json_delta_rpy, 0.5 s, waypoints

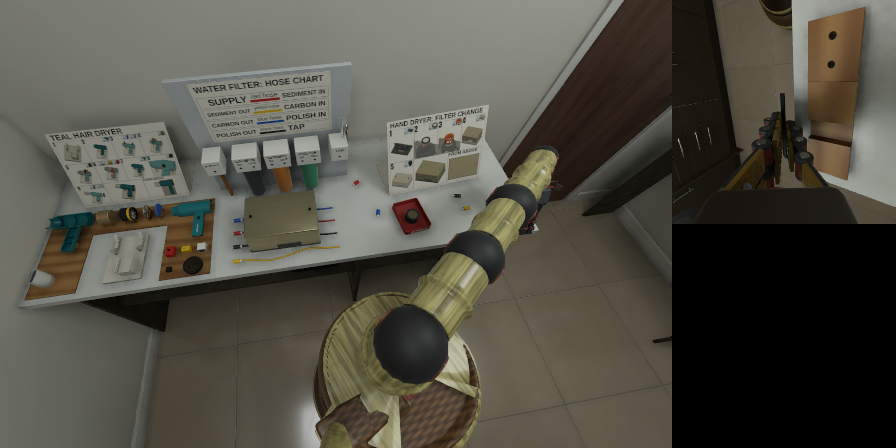R 124 -759 30, -48 21 -85, 79 -33 -52, 4. Head -32 59. Camera 33 143 994, 44 -26 -86, -52 -85 0

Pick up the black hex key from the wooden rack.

{"arm": {"position": {"x": 9.3, "y": -1.1, "z": 10.5}, "rotation": {"roll": -4.2, "pitch": -8.9, "yaw": 0.7}, "grip": 0.00}}
